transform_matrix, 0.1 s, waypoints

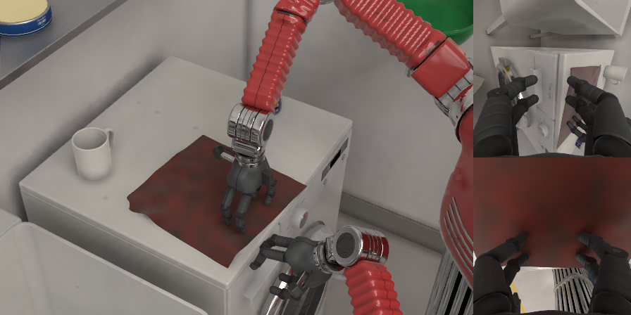R 452 -300 866, 0 0 -100, -75 -66 0, 79, tips 19 -47 146, 18 48 146, -18 48 147, -18 -49 146. L 455 -123 874, 50 -50 -71, 50 -50 71, 46, tips 18 31 147, 18 -31 147, -18 -31 147, -18 31 147. Camera 745 720 1973, -19 -72 -67, -97 24 1
right matrix: 0.658 -0.753 -0.001 0.452 -0.753 -0.658 -0.002 -0.300 0.001 0.002 -1.000 0.866; gripper: 0.079; thumb: 0.019 -0.047 0.146; index: 0.018 0.048 0.146; middle: -0.018 0.048 0.147; ring: -0.018 -0.049 0.146
left matrix: 0.706 0.500 0.501 0.455 0.708 -0.503 -0.496 -0.123 0.004 0.705 -0.709 0.874; gripper: 0.046; thumb: 0.018 0.031 0.147; index: 0.018 -0.031 0.147; middle: -0.018 -0.031 0.147; ring: -0.018 0.031 0.147

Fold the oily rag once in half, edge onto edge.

right matrix: 0.694 -0.720 0.002 0.438 -0.720 -0.694 0.001 -0.288 0.001 -0.002 -1.000 0.865; thumb: 0.019 -0.048 0.146; ring: -0.018 -0.048 0.146
left matrix: 0.711 0.494 0.500 0.455 0.703 -0.509 -0.497 -0.123 0.009 0.705 -0.710 0.875
